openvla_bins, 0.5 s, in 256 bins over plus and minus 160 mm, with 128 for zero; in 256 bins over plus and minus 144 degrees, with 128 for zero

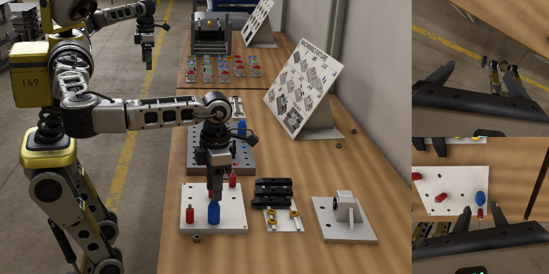R 19 126 1141, -2 91 41, 24 40 -88, 44. L -230 -291 1883, -2 91 41, 24 40 -88, 110. Base. Camera 690, 2 -91 -41

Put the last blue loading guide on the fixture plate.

129 137 132 128 128 128 101 128 128 128 128 128 128 255 128 128 128
